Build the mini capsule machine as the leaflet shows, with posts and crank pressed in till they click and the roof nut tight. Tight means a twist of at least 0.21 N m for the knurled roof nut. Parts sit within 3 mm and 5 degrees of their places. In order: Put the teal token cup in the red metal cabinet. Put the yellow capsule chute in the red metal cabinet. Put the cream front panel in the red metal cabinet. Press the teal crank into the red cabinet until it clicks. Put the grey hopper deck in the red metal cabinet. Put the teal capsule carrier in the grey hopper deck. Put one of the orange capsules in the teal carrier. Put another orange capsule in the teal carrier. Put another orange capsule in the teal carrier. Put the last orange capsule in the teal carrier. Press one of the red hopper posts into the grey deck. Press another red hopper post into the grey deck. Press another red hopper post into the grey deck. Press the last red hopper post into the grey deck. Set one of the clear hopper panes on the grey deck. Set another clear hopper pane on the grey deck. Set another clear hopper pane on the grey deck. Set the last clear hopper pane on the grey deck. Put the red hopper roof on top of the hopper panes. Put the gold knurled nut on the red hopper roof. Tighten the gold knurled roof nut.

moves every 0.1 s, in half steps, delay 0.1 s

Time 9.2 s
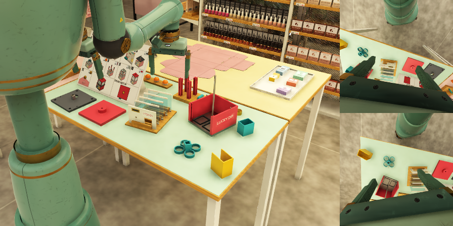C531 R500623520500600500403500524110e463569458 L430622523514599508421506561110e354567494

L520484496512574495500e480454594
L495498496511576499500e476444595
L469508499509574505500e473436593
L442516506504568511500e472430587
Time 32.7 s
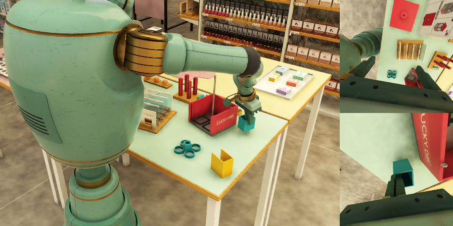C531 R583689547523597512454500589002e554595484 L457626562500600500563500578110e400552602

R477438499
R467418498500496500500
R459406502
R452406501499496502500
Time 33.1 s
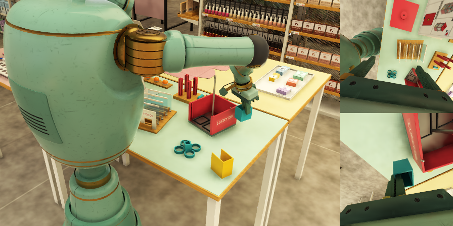C531 R577674547524596513452500588002e558585480 L457626562500600500563500578110e400552602

R439418500499494502500
R429434500499492502500
R432458499499492502500
R441480502499492502500
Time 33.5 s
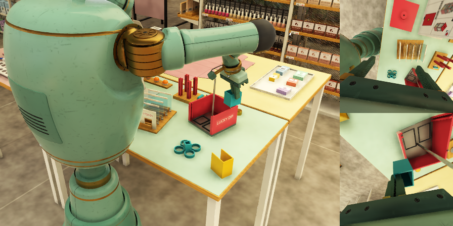C531 R564658547523596514448500585002e560573476 L457626562500600500563500578110e400552602

R448494502500494500500e495486512
R448500502500494500500
R433506501499494502500
R421512500499492502500
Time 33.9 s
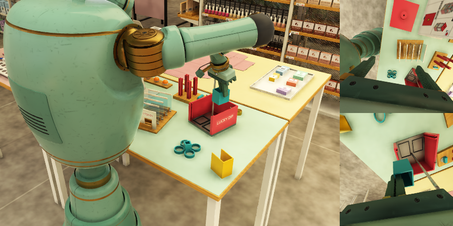C531 R552657548522597515444500583002e559570478 L457626562500600500563500578110e400552602

R433518501500492500500
R452522501500494500500
R462526507502496501500
R467532519502496501500
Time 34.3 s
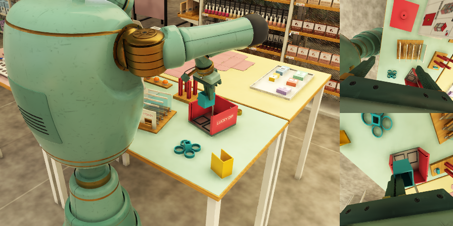C531 R539662548521597515440500580002e557571484 L457626562500600500563500578110e400552602

R482536545500496500500
R499538568
R510540572
R513542564
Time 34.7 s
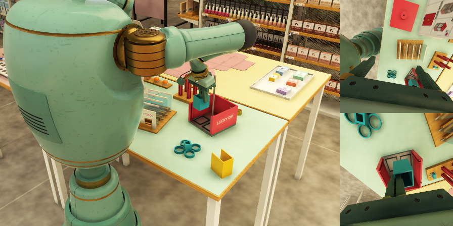C531 R536670559520597515438501579002e552578493 L457626562500600500563500578110e400552602

R512544542
R507546519
R505546507
R505546504
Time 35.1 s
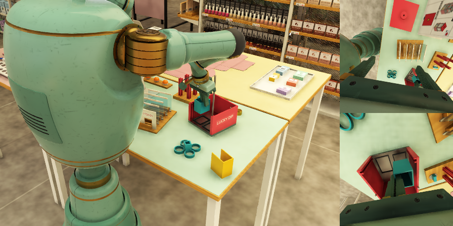C531 R538680567520597515438500579002e546587500 L457626562500600500563500578110e400552602

R503536503
R502524501
R500514500
R500508500
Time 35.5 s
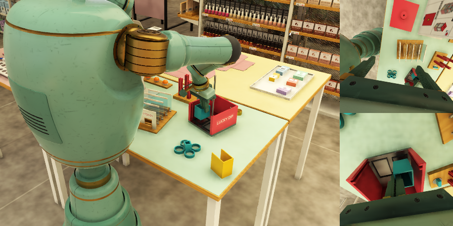C531 R539688568520597516438500579002e543593502 L457626562500600500563500578110e400552602

hold
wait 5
R500498497
hold
hold
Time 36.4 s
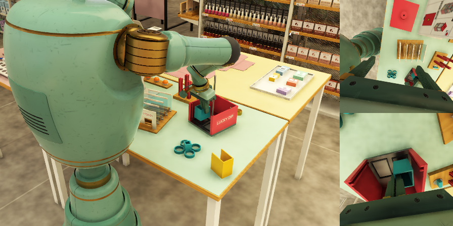C531 R539688568520597516438500579002e543593502 L457626562500600500563500578110e400552602

R500498500
hold
R499504502
R499510502
R500514500
R500514500
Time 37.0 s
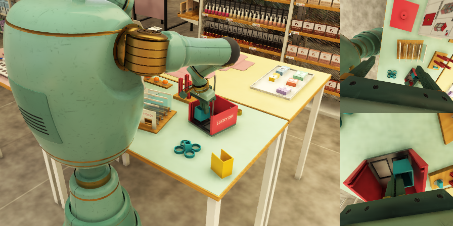C531 R539689568520597516438500579002e542594502 L457626562500600500563500578110e400552602

R500514500
R500512500
hold
hold
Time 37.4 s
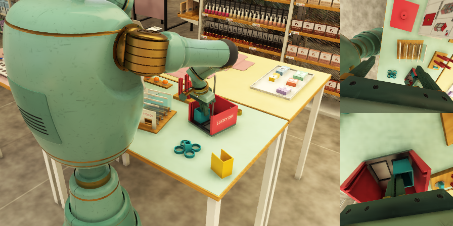C531 R539692568520597516438500579002e541596502 L457626562500600500563500578110e400552602

hold
hold
R503500500500500500514
R503500500500500500509
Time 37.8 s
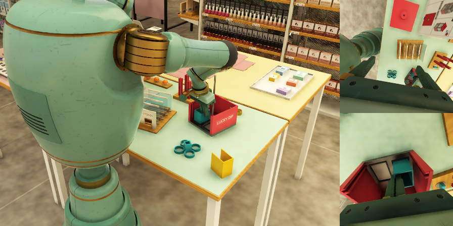C531 R539692568520597516438500579003e541597502 L457626562500600500563500578110e400552602

hold
hold
R497490497
R494474495
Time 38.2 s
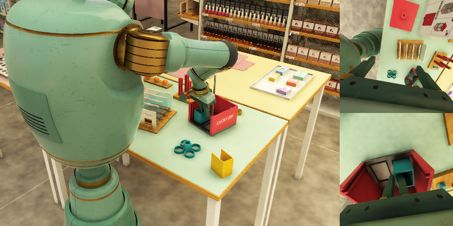C531 R539692568520597516438500579011e541597502 L457626562500600500563500578110e400552602

R492456488500504500500
R491440477500510500500
R497434455499524502500
R502434430497542503500
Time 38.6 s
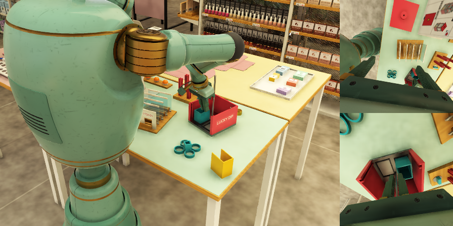C531 R538682564521597515443500582011e545590500 L457626562500600500563500578110e400552602

R508434414499554504540
R510434408499560504540
R509438404498562506540
R508446402498564506532
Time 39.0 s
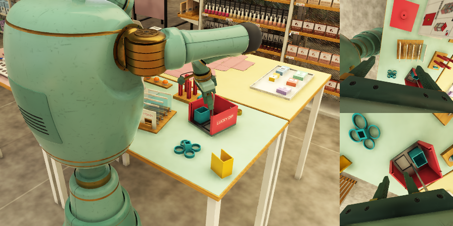C531 R539668546522597506479499598051e554579489 L457626562500600500563500578110e400552602

R509460397498566506500
R511476396498568506500
R511496396498568506500
R511514396499570504500
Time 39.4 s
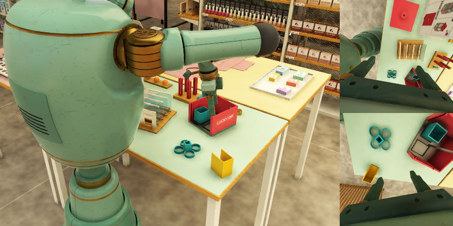C531 R541661524518598496528499596072e561574472 L457626562500600500563500578110e400552602

R509528397502568504500
R509538397502568504500
R509546404502562504500
R508552417502554504500
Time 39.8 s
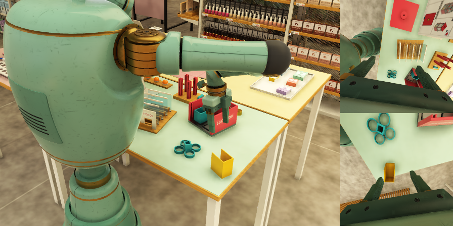C531 R544667502511599489572500570072e564579451 L457626562500600500563500578110e400552602

R505546439502540501500
R505534467500520500500
R502522489
R500512497
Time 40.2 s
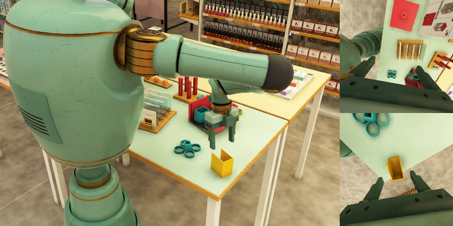C531 R545676491507599488586500551072e562584440 L457626562500600500563500578110e400552602

R498506499
hold
hold
hold
R501512498
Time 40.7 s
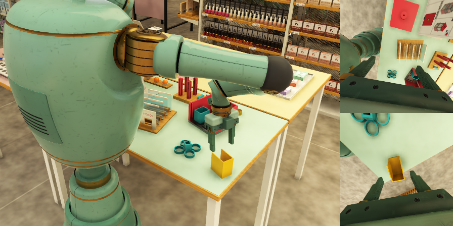C531 R545678491507599488586500551072e562585440 L457626562500600500563500578110e400552602

R501528496
R500538494
R500542494
R500538497
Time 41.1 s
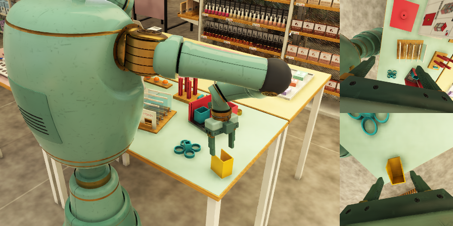C531 R545683490507599488586500551072e562587441 L457626562500600500563500578110e400552602

R500526497
R500512497
hold
hold
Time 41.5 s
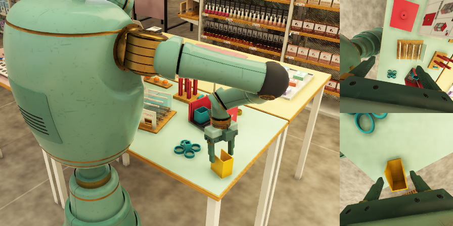C531 R545689490507599488586500551072e562590443 L457626562500600500563500578110e400552602

R498500499500500500460
R500500500500500500460
R500498500500500500460
R500498500500500500460
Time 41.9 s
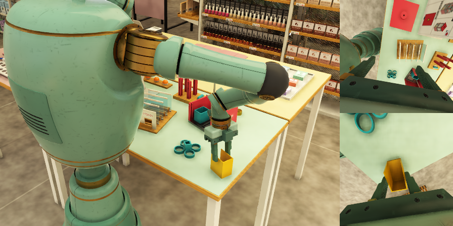C531 R545689490507599488586500551045e562590443 L457626562500600500563500578110e400552602

R498498499500500500490
R498488499500500500490
R497476500500500500490
R499470502
R500470500
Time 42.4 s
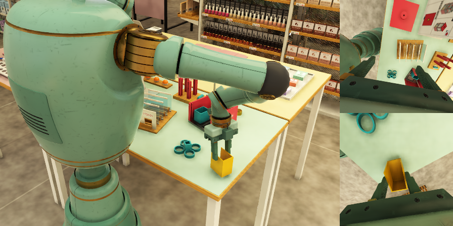C531 R545687490507599488586500551045e562589442 L457626562500600500563500578110e400552602

R500482500
hold
hold
hold
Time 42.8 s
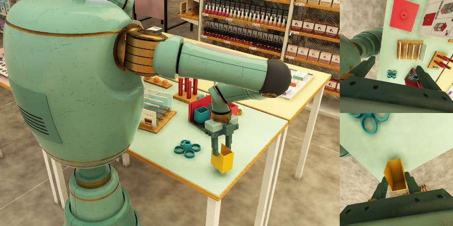C531 R545683490507599488586500551045e562587440 L457626562500600500563500578110e400552602

R498488509500492500500
R499474523500482500500
R499452547500466500500
R499436568500452500500
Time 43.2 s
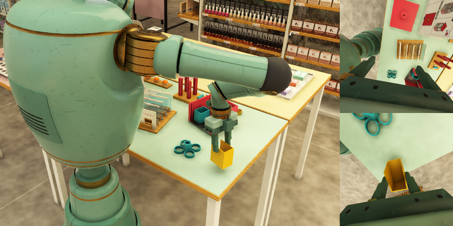C531 R545679493508599489581500559045e562586442 L457626562500600500563500578110e400552602

R499430581500442500500
R498430585500438500500
R498440588500436500500e500458571
R498454591500434500500e496460575
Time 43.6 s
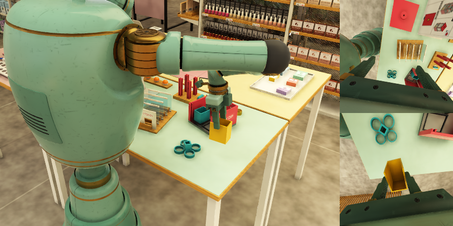C531 R545665511512599493548500588045e564579453 L457626562500600500563500578110e400552602

R497466595500432500500e491470574
R496478594500432500500
R494486595501430498500
R494494595501432498500
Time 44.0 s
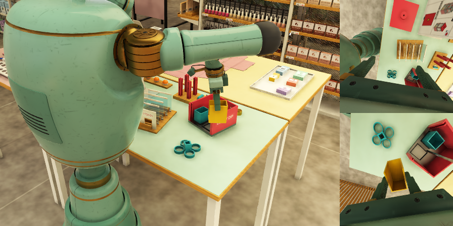C531 R544659531513599499498501600045e562572470 L457626562500600500563500578110e400552602

R494502593500434500500
R494508587500436500500
R495516570503448500500
R496524547503464500500
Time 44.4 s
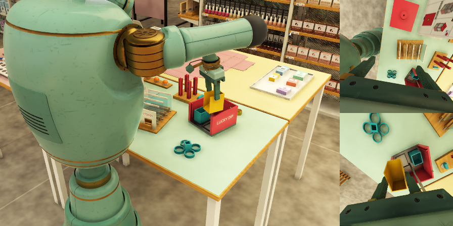C531 R543659551512599505451501587045e556572485 L457626562500600500563500578110e400552602

R499532526501480498500
R502540510500492500500
R506550505500496500500
R506558505
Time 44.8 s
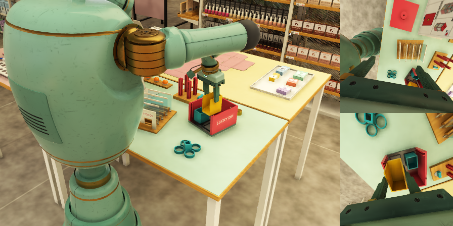C531 R543667556511599507440501580045e553577491 L457626562500600500563500578110e400552602

R506558505
R506550505
R506536502
R504524501
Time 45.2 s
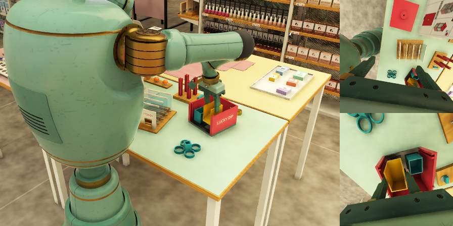C531 R545679558511599507439501580045e551586494 L457626562500600500563500578110e400552602

R503514503
R502508501
hold
hold
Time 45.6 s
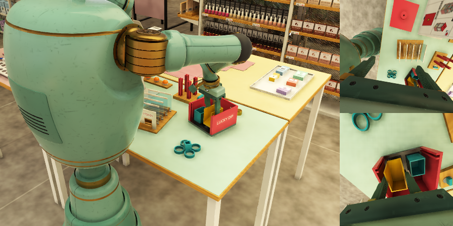C531 R545682558511599507439501580045e550589495 L457626562500600500563500578110e400552602

hold
R500504497
R500510497502500501500
R498512499
R500512500
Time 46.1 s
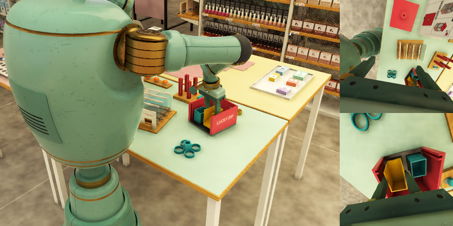C531 R545684558511599508439500580045e550590494 L457626562500600500563500578110e400552602

R498512499
R498510499
R500506500
hold
